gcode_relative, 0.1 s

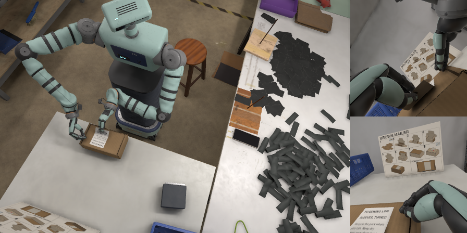R 566 -87 846, 18 81 -56, 98 -21 1, 0, tips 11 42 102, 17 38 103, 3 40 103. L 502 -19 854, 73 8 -68, -68 -6 -73, 0, tips 13 -34 104, 18 -42 105, 3 -43 105. Base. Camera 819 379 1992, -42 -4 -91, -30 95 10

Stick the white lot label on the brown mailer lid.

T2 G91 G1 X-0.2 Y0.1 Z-0.7 A-0.1 B0.1 C0.0 S0.0
